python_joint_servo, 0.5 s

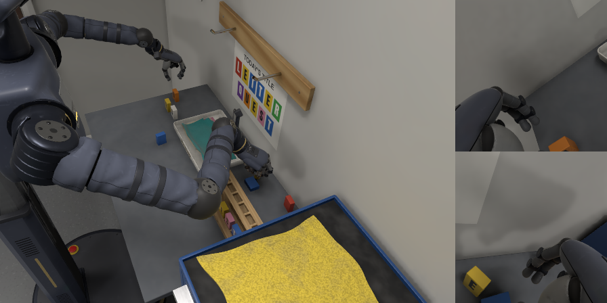R joints 60 22 -84 81 24 -83 107, 620 -117 102, 9 7 -99, 77 -63 3, 31, tips 15 24 124, 24 70 126, 6 69 125, -10 40 66, -21 39 60. L joints 17 71 -33 92 56 -41 24, 522 475 121, 0 0 -100, -100 -5 0, 32, tips 15 -23 124, 24 -71 125, 6 -71 126, -10 -40 66, -21 -39 59. Torso joints 744. Base. Camera 179 -794 1011, 30 63 -72, 92 -40 4
right.servo_j([1.049, 0.386, -1.463, 1.418, 0.418, -1.450, 1.867])
right.gripper.move(0.031)
right.move_thumb(0.015, 0.024, 0.124)
right.move_index(0.024, 0.070, 0.126)
right.move_middle(0.006, 0.069, 0.125)
right.move_ring(-0.010, 0.040, 0.066)
right.move_little(-0.021, 0.039, 0.060)
left.servo_j([0.292, 1.238, -0.575, 1.613, 0.977, -0.718, 0.420])
left.gripper.move(0.032)
left.move_thumb(0.015, -0.023, 0.124)
left.move_index(0.024, -0.071, 0.125)
left.move_middle(0.006, -0.071, 0.126)
left.move_ring(-0.010, -0.040, 0.066)
left.move_little(-0.021, -0.039, 0.059)
torso.move(0.744)
base.move(0.000, 0.000, 0.000)

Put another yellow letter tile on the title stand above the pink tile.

right.servo_j([1.061, 0.115, -1.377, 1.030, 0.408, -1.524, 2.027])
right.move_index(0.024, 0.070, 0.125)
right.move_ring(-0.010, 0.041, 0.066)
right.move_little(-0.021, 0.039, 0.059)
left.move_ring(-0.010, -0.040, 0.065)
